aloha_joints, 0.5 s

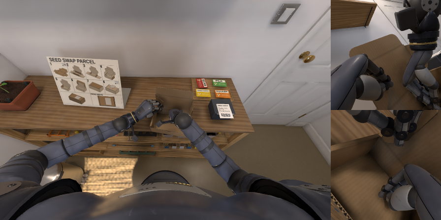R joints 10 12 -40 109 -4 -77 33, 460 -41 835, 0 1 -100, 98 17 0, 0, tips 12 50 120, 21 46 124, 2 48 123, -12 51 122, -27 53 109. L joints 26 45 -65 102 28 19 14, 481 26 940, 46 -70 -55, -29 47 -84, 0, tips 12 -50 121, 21 -47 124, 5 -52 125, -13 -50 121, -28 -53 109. Torso joints 768. Base. Head 0 56. Camera 119 1 1467, 56 0 -83, 0 -100 0
[0.454, 0.788, -1.127, 1.779, 0.492, 0.324, 0.249, 0.00, 0.012, -0.050, 0.121, 0.021, -0.047, 0.124, 0.005, -0.052, 0.125, -0.013, -0.050, 0.121, -0.028, -0.053, 0.109, 0.175, 0.211, -0.698, 1.904, -0.061, -1.344, 0.583, 0.00, 0.012, 0.050, 0.120, 0.021, 0.046, 0.124, 0.002, 0.048, 0.123, -0.012, 0.051, 0.122, -0.027, 0.053, 0.109, 0.768, 0.000, 0.000, 0.000, 0.001, 0.976]

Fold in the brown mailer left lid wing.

[0.267, 0.666, -0.887, 1.848, 0.516, 0.093, 0.088, 0.00, 0.021, -0.079, 0.102, 0.019, -0.028, 0.114, 0.005, -0.041, 0.119, -0.013, -0.051, 0.122, -0.028, -0.054, 0.109, 0.169, 0.212, -0.700, 1.883, -0.059, -1.332, 0.584, 0.00, 0.021, 0.078, 0.102, 0.019, 0.029, 0.114, 0.005, 0.040, 0.120, -0.012, 0.051, 0.122, -0.027, 0.053, 0.109, 0.767, 0.000, 0.000, 0.000, 0.002, 0.976]
